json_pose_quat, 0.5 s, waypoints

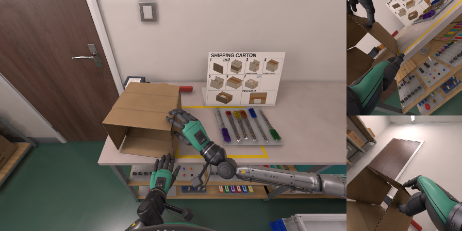R 430 -6 990, 65 57 -50, 37 33 87, 59, tips 15 25 124, 22 93 128, 4 105 127, -14 106 123, -28 102 103. L 306 23 786, 25 -4 -97, -96 15 -25, 29, tips 55 -104 74, 27 -142 99, 5 -154 102, -17 -144 99, -39 -121 88. Base. Head 0 45. Camera 92 0 1418, 69 0 -73, 0 -100 0
{"right": {"position": [0.430, -0.006, 0.990], "rotation": [0.208, 0.355, 0.790, 0.455], "gripper": 0.059, "thumb": [0.015, 0.025, 0.124], "index": [0.022, 0.093, 0.128], "middle": [0.004, 0.105, 0.127], "ring": [-0.014, 0.106, 0.123], "little": [-0.028, 0.102, 0.103]}, "left": {"position": [0.306, 0.023, 0.786], "rotation": [0.081, -0.646, 0.753, -0.095], "gripper": 0.029, "thumb": [0.055, -0.104, 0.074], "index": [0.027, -0.142, 0.099], "middle": [0.005, -0.154, 0.102], "ring": [-0.017, -0.144, 0.099], "little": [-0.039, -0.121, 0.088]}, "base": [0.000, 0.000, 0.000], "head": [0.000, 0.786]}

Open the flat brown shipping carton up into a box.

{"right": {"position": [0.432, -0.002, 0.990], "rotation": [0.207, 0.354, 0.790, 0.455], "gripper": 0.056, "thumb": [0.017, 0.028, 0.123], "index": [0.022, 0.095, 0.127], "little": [-0.028, 0.104, 0.102]}, "left": {"position": [0.302, 0.023, 0.778], "rotation": [0.068, -0.647, 0.755, -0.078], "gripper": 0.014, "index": [0.029, -0.146, 0.092], "middle": [0.005, -0.142, 0.113], "ring": [-0.018, -0.145, 0.097], "little": [-0.040, -0.123, 0.085]}}
